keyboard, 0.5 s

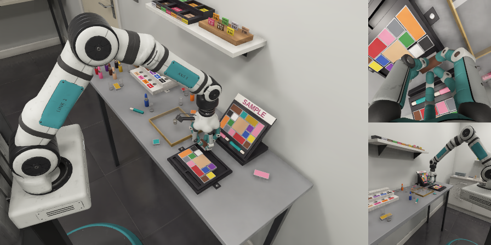R 84 770 745, 0 100 0, 81 0 58, 18, tips 0 -16 146, 30 -9 146, 9 15 146, -10 15 145, -31 -9 146. Base. Camera 826, 0 67 74, 100 0 0

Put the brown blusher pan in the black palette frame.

> a2 f13 s3 q2 l3 x15 thumb 0 -2 0 index 3 -1 0 middle 1 2 1 ring -1 1 1 little -1 -1 0
